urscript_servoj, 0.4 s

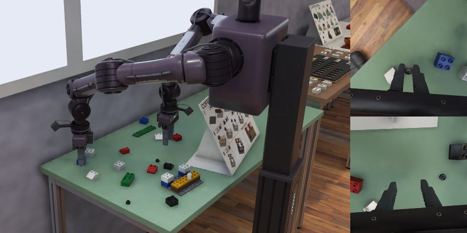R joints 90 29 -125 109 -56 -11 -19, 377 -116 62, 0 0 -100, -10 100 0, 45. L joints 80 22 -111 57 -64 4 -20, 581 188 54, 1 0 -100, 52 -86 0, 15. Torso joints 799. Base. Camera -377 1435 917, 39 -83 -40, -90 -44 4
servoj([1.5630, 0.4986, -2.1825, 1.8944, -0.9769, -0.1950, -0.3293]) # right
rq_move(152) # right
servoj([1.3958, 0.3792, -1.9340, 1.0016, -1.1129, 0.0763, -0.3568]) # left
rq_move(221) # left
set_torso([0.799])
set_base([0.000, 0.000, 0.0000])

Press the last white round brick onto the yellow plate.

servoj([1.5639, 0.4981, -2.1818, 1.8935, -0.9781, -0.1932, -0.3294]) # right
servoj([1.4264, 0.5559, -1.8785, 1.5121, -1.1807, -0.1024, -0.0224]) # left
rq_move(255) # left
set_base([0.000, 0.000, 0.0001])
